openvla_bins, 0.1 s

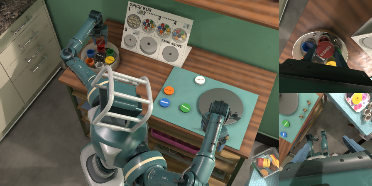R 298 183 1348, 4 58 81, 43 72 -54, 110. L -240 -314 2013, 5 58 81, 100 -3 -4, 57. Base. Camera 2348, -4 -58 -81

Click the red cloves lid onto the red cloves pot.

128 128 128 128 128 128 255 127 130 131 128 128 128 109 128 128 128
